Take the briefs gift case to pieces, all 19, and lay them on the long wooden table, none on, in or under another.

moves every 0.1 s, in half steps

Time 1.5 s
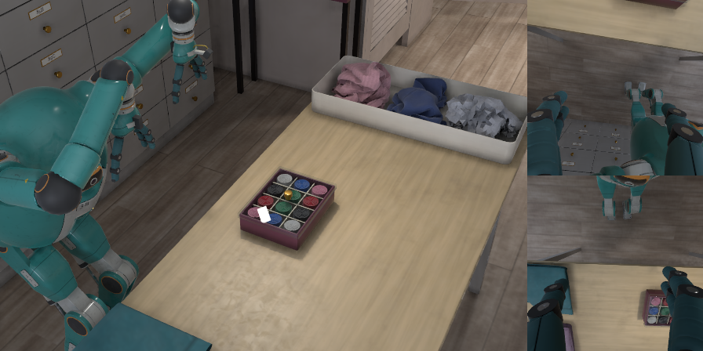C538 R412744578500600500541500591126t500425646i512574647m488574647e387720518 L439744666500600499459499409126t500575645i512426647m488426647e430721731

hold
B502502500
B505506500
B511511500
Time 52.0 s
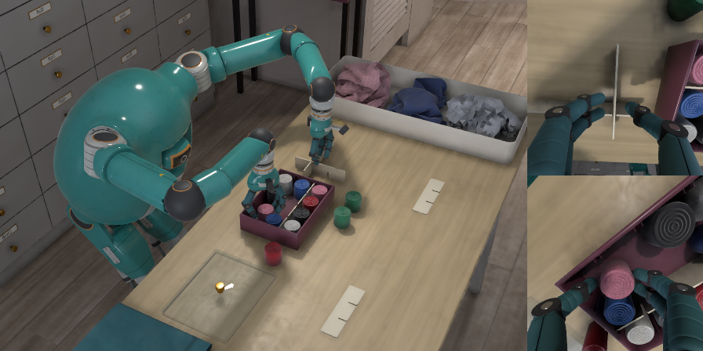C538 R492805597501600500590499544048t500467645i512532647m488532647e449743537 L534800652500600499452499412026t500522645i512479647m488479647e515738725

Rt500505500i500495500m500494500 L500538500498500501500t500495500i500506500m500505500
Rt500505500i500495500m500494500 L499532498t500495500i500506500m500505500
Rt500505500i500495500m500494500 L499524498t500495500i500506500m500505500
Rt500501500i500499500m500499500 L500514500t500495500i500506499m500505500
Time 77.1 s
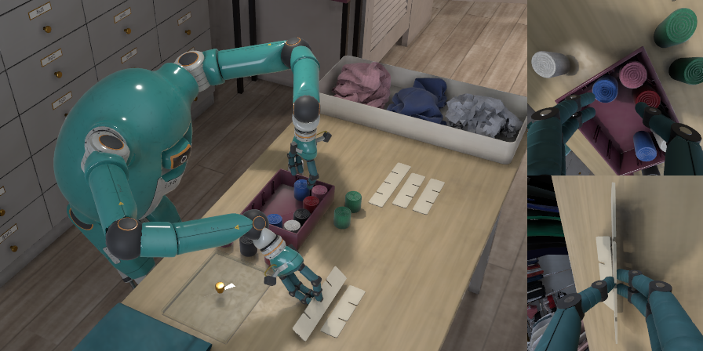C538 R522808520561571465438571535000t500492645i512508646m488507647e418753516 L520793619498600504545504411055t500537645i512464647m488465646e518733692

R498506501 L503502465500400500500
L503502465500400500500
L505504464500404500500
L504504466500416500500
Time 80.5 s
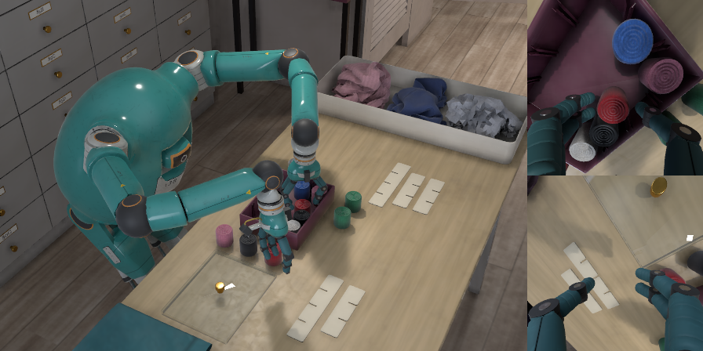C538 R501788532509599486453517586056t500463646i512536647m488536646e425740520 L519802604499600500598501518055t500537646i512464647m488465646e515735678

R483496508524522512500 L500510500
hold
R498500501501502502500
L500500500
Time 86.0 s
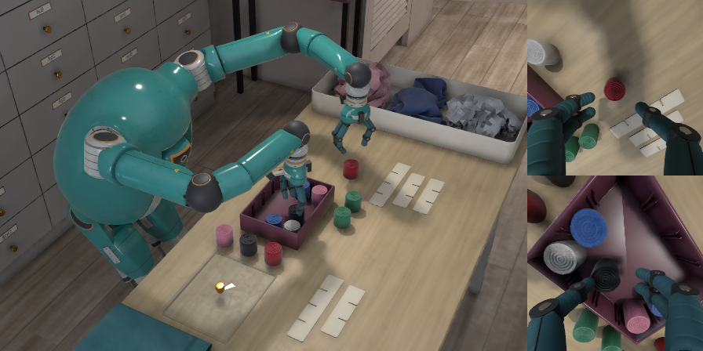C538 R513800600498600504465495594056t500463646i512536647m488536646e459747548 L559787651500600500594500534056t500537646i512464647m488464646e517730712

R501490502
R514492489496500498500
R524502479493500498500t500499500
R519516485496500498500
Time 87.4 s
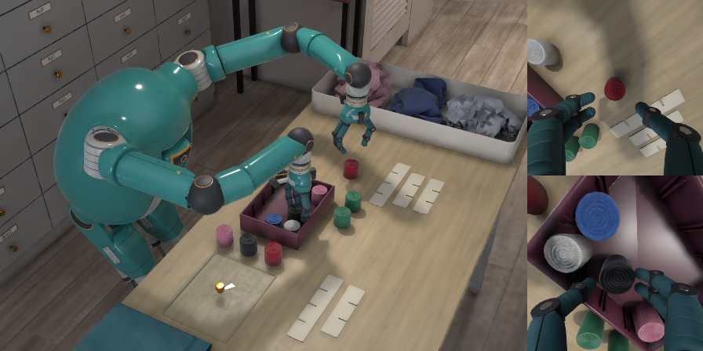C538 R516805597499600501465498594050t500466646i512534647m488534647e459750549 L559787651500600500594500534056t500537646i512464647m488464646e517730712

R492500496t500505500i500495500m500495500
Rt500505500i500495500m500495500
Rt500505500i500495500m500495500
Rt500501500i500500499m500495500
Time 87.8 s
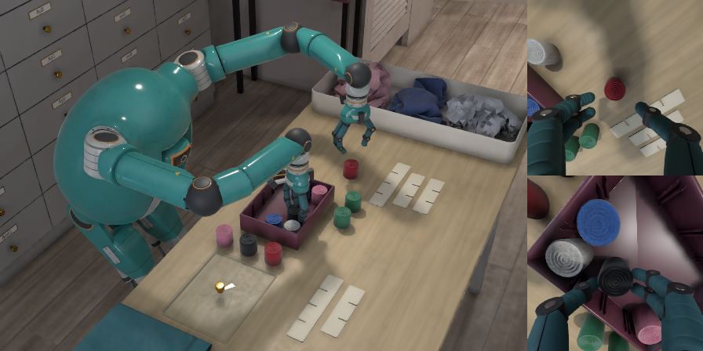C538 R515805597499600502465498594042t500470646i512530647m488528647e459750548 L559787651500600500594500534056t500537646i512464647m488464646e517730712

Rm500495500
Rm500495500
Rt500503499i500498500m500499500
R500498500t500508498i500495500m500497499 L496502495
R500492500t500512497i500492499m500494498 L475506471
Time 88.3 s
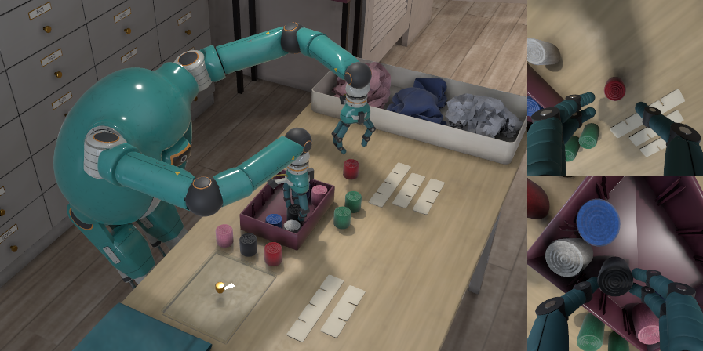C538 R515805597499600501465498594040t500471646i512530646m488526647e459750548 L558787650500600500594500534056t500537646i512464647m488464646e517730712

R500482500t500512497i500491499m500492498 L453510443500500503500
R499456498i500491498m500491498e498470501 L433512420498500504500
R499430498t500511497i500490498e501458504 L422514409498500504500
R499414496e498452504 L418516404498500504500e502498438
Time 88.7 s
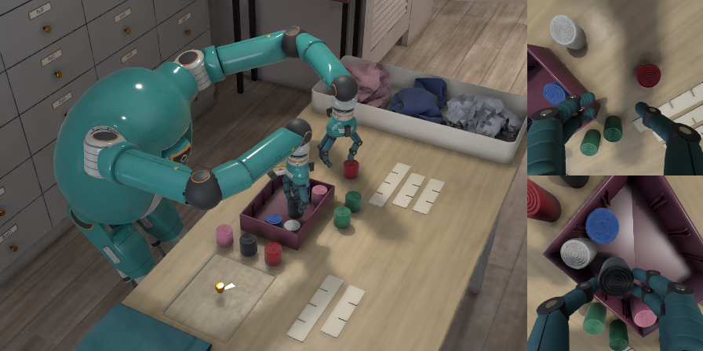C538 R515796597500600502465498594038t500472645i512530646m488525647e459744549 L545790634498600499594502534056t500537646i512464647m488464646e518731704

R495416481m500492498 L421518407498500504500e500502434
R491442439 L434510422e498498441
R483484397 L452512444500500503500
R482498375 L476504468
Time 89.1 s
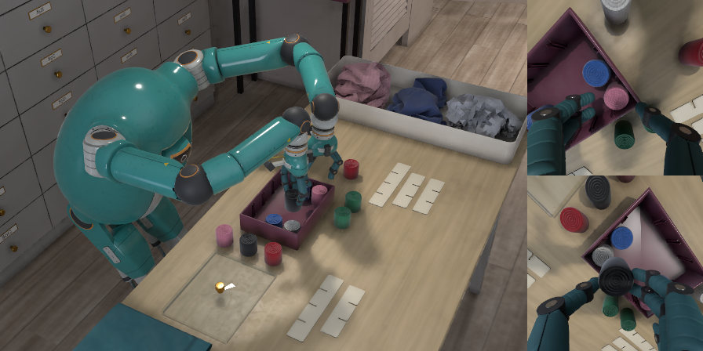C538 R513783584500600501465499594038t500472645i512530646m488525647e453738542 L531793617496600499594504534056t500537646i512464647m488464646e517731691

R479506372 L491504489
R481506373
R480506376e447500455
R479506372e445500459
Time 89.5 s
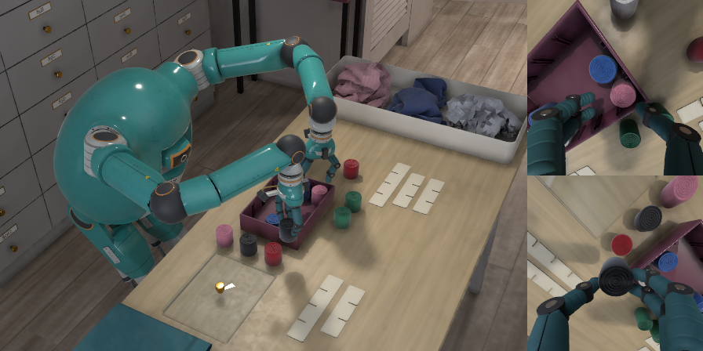C538 R508785556499600502465498594038t500472645i512530646m488525647e441739530 L529793616495600498594505534056t500537646i512464647m488464646e517731690

R481512378e454506467
R485538405e469516476
R490564435e473524481
R496580465
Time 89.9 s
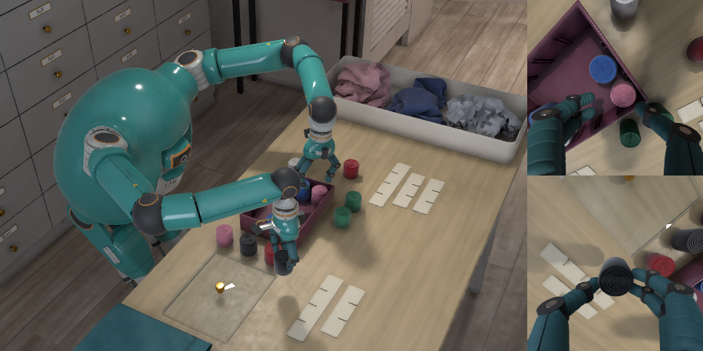C538 R505793535499600502465498594038t500472645i512530646m488525647e433743524 L529793616495600498594505534056t500537646i512464647m488464646e517731690

R500580490
R501558502
R501536502
hold
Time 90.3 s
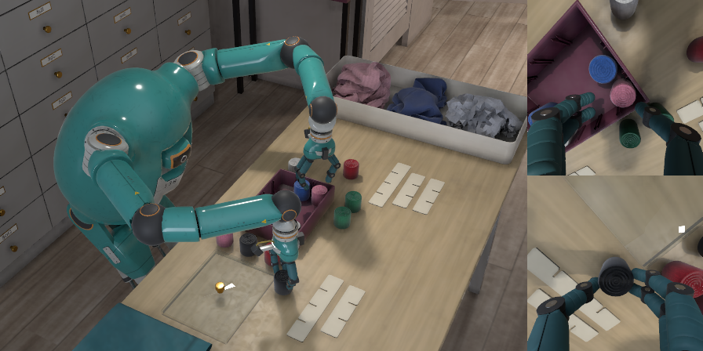C538 R505805534499600501465498594038t500472645i512530646m488525647e432749523 L530793616495600498594505534056t500537646i512464647m488464646e517731690

R498506501
hold
hold
Rt500508498i500493498m500494498 L500518500
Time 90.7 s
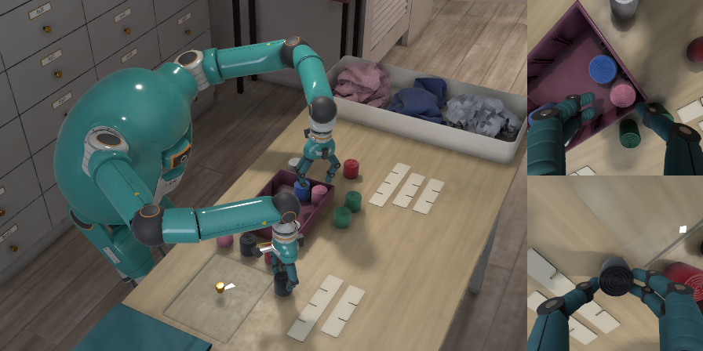C538 R505806534499600501465499594038t500472645i512530646m488525647e432749523 L530793616495600498594505534056t500537646i512464647m488464646e517731690

R500500500t500503500i500498500m500498500 L501534502
Rt500499500i500501500m500501500 L500534503
Rt500498500i500502500m500502500 L497520500
R500492500t500497500i500503500m500503500 L495510496
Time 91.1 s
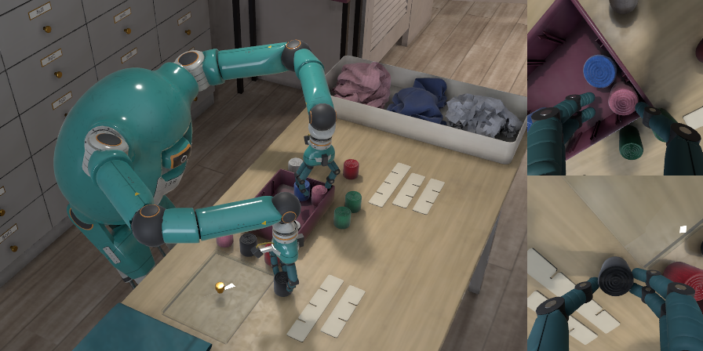C538 R505806534499600501465499594041t500470646i512531647m488526647e432749523 L529799616495600498594505534056t500537646i512464647m488464646e518734690

R500482500t500496500i500504500m500504500 L488504494
R500464500t500493500i500506500m500509500 L477502490
R498448501i500503500 L468502484
R491438505500510500500 L469502483t500498500
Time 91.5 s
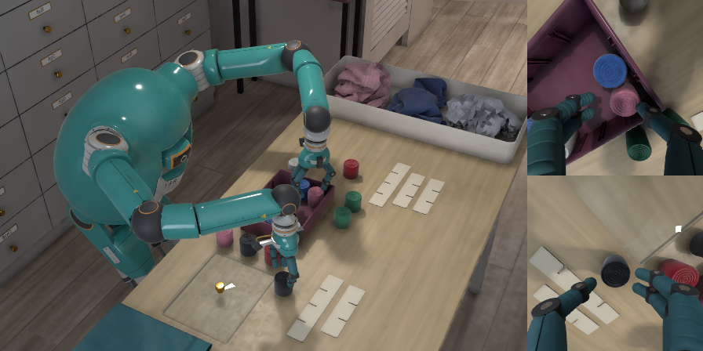C538 R504799534499600501465499594053t500464646i512536647m488533647e432746523 L525800614496600499594505535057t500539646i512464647m488464646e518734689

R482436509500522500500 L475500487
R475452514497528500500e479470493 L484496492
R474472515497530500500 L496490498
R483486511500520500500 L515494509500500497500
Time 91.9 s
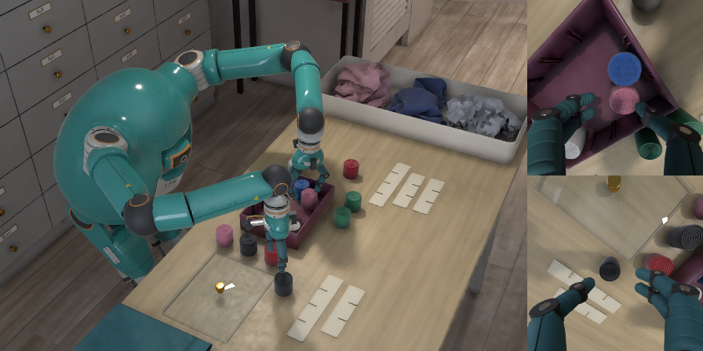C538 R500789536500600500480500598056t500463646i512536647m488536647e428740522 L522799612495600499594505534056t500537646i512464647m488464646e517733687

L526502518502500493500
L521516514
L508526507t500501500
L501526502
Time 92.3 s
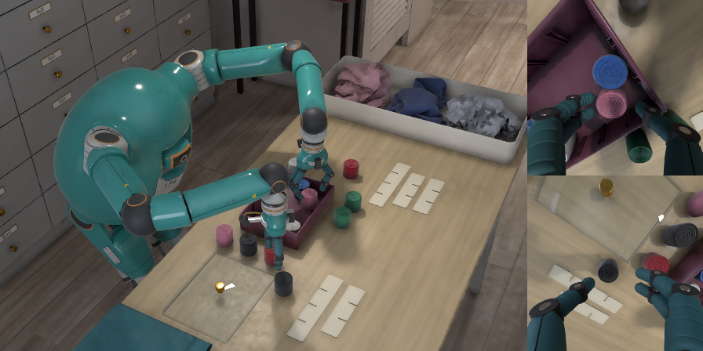C538 R499788537500600500486500599056t500463646i512536647m488536647e428740522 L526802615498600500594502534055t500537646i512464647m488464646e518734689

L499520498
L499512498
L500504500
hold
hold
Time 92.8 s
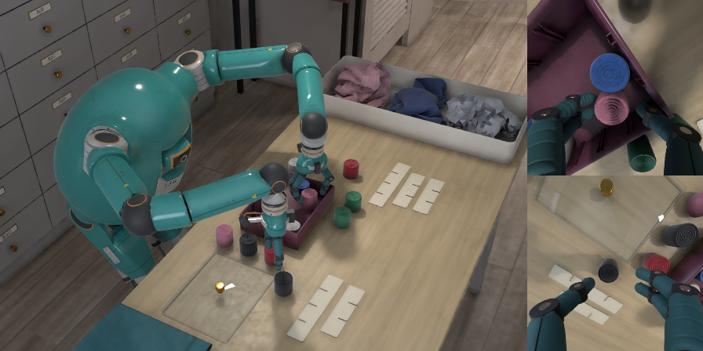C538 R499788537500600500486500599056t500463646i512536647m488536647e428740522 L525804615498600500594502534056t500537646i512464647m488464646e518736689

R509506538 Lt500495500i500505500m500505500
R521510580503500500500
R530514608 Lt500495500i500505500m500505500
R533516621503500500500e559506538 Lt500495500i500506500m500505500
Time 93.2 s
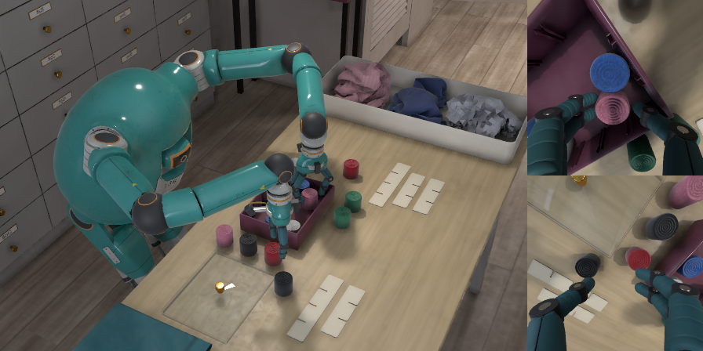C538 R503790552500600501486499599056t500463646i512536647m488536647e435742525 L526804615498600500594502534048t500533646i512468647m488468647e518736689

R533516628506500501500e567506547 Lt500495500i500506500m500505500
R533514624e566506553 Lt500495500i500506500m500505500
R528514605504500499500 Lt500499500i500501500m500505500
R520510578503500500500 Lt500496499i500503499m500502500
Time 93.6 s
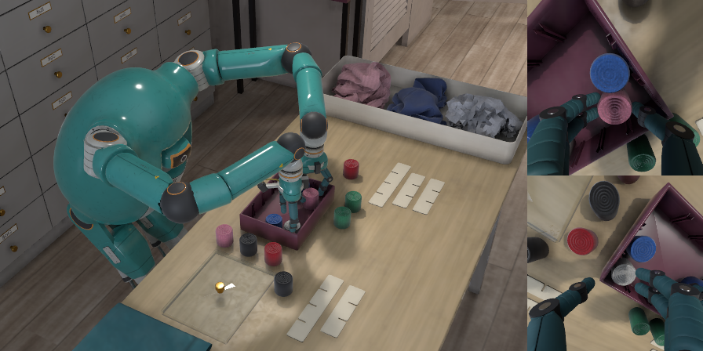C538 R510794578499600504486496599056t500463646i512536647m488536647e448743536 L526804615498600500594502534041t500530646i512472647m488472647e518735689

R509506541 Lt500491498i500506498m500505499
R503502513 L500498500t500487496i500509497m500508497
R500500500502500499500 L500494500m500508498
L500482500t500488497i500510498m500509498
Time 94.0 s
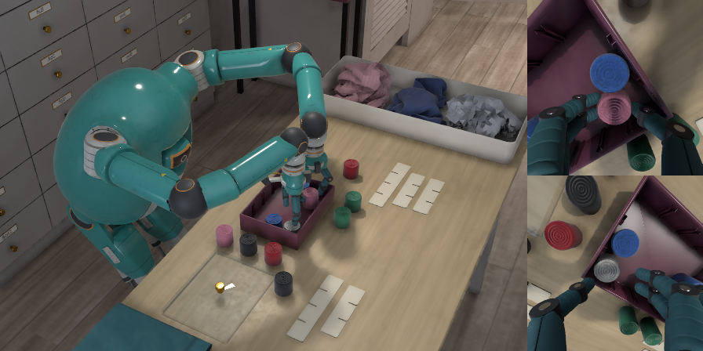C538 R511794583499600505486495599056t500463646i512536647m488536647e451744539 L526804615498600500594502534039t500529645i512472646m488472646e518735689

L500458500
L500434500
L504416502
L512414509e489458506
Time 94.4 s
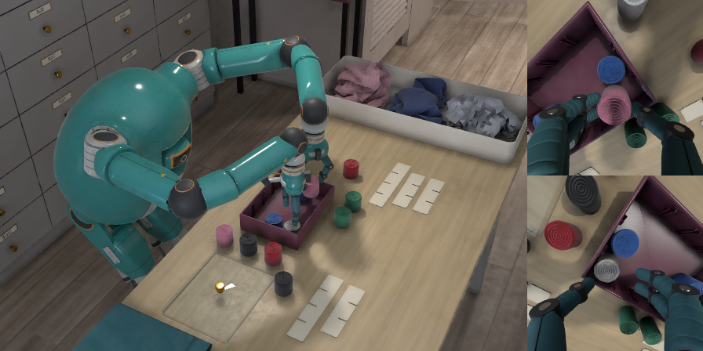C538 R511794583499600505486495599056t500463646i512536647m488536647e451744539 L526791615498600499594502534039t500529645i512473647m488472646e517729690

L546444530e495472516
L583482552
L602506563
L599520563
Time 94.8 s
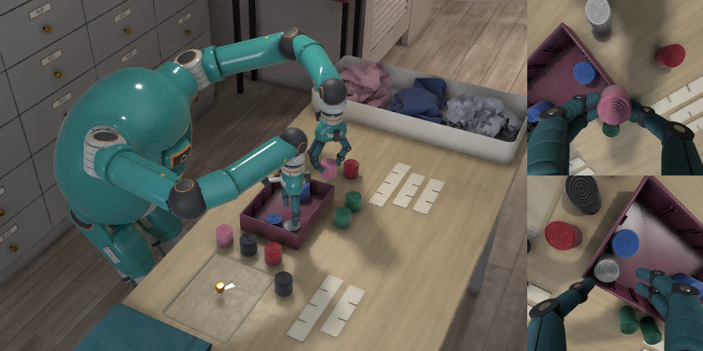C538 R511794583499600505486495599056t500463646i512536647m488536647e451744539 L541784625498600499594502534039t500529645i512473647m488472646e517727695

L575544548
L548570529
L524580514
L505576504
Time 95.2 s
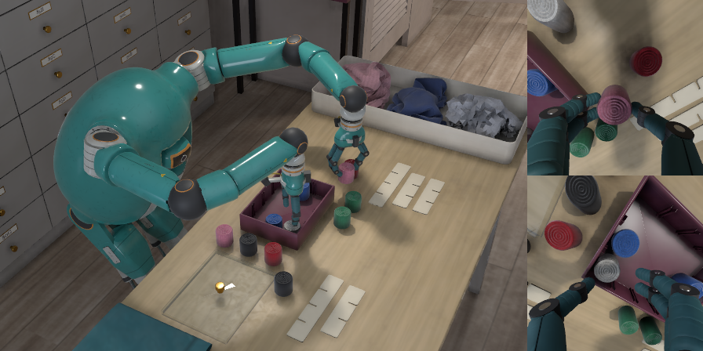C538 R511794583499600505486495599056t500463646i512536647m488536647e451744539 L553795632498600500594502534039t500529645i512473647m488472646e519735698

L499556498
L499532498
L500514500
hold
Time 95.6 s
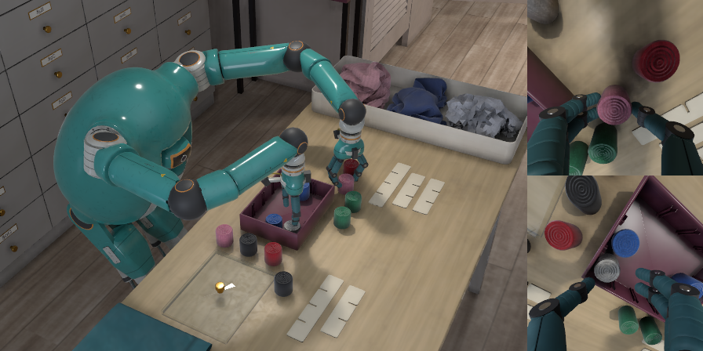C538 R511794583499600505486495599056t500463646i512536647m488536647e451744539 L553806632499600500594502534039t500529645i512473647m488472646e519739698

hold
hold
R500518500 L500500500t500494499i500505499m500504499
R498534501 L500502500t500499500i500501500m500501500
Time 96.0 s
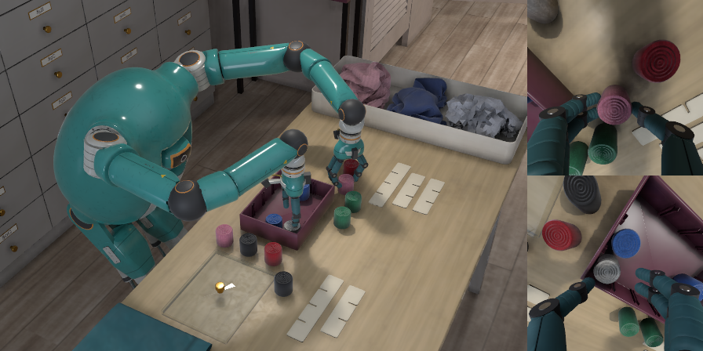C538 R511797583499600505486495599056t500463646i512536647m488536647e451745539 L553806632499600499594502534040t500529646i512473647m488472647e519739698

R498534501 Lt500501500i500498500m500498500
R500520503 L500500500t500503500i500497500m500497500
R501512507 L500492500t500504500i500496500m500496500
R500504513 L500480500t500507500i500493500m500493500
